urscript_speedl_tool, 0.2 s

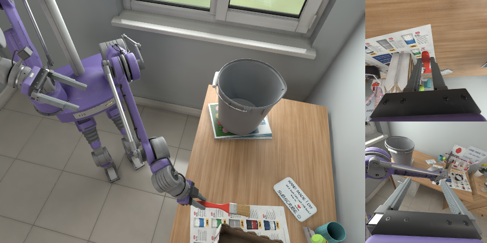R -301 584 472, 88 48 -6, 1 -14 -99, 80. L 84 976 272, 55 83 -9, 16 0 99, 21. Camera 1817, 1 83 55, 100 -1 0

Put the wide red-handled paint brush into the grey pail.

speedl(in_tool([0.000, 0.000, 0.000, 0.00, 0.00, 0.00]), a=5) # right
rq_move(0) # right
speedl(in_tool([-0.058, 0.039, -0.058, 0.03, 0.06, -0.29]), a=5) # left
rq_move(218) # left
